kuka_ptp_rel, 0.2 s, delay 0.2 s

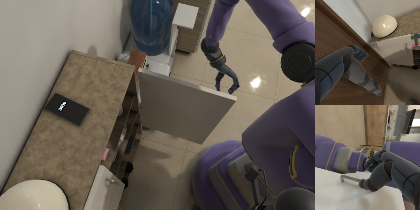R joints 27 101 -102 111 -22 50 -39, 79 -396 894, 43 57 -70, -79 61 1, 34, tips 17 16 105, 26 65 106, 7 65 106. L joints 113 6 -87 92 74 -92 85, 472 -43 1252, 0 0 -100, -100 0 0, 83, tips 17 11 104, 26 -92 107, 7 -92 107. Torso joints 434. Camera 571 -144 1841, -20 -32 -93, -87 49 2

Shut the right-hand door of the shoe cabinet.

R: PTP_REL {A1 0.03, A2 -3.45, A3 0.57, A4 -0.39, A5 -0.09, A6 -2.69, A7 1.91}
R: GRIP(32.4)
R: SET_thumb({thumb_x -0.1, thumb_y 2.1, thumb_z 0.0})
R: SET_index({index_x 0.0, index_y -2.0, index_z 0.0})
R: SET_middle({middle_x 0.0, middle_y -2.0, middle_z 0.0})
L: PTP_REL {A1 0.01, A2 0.01, A3 0.01, A4 0.05, A5 0.00, A6 -0.02, A7 0.03}
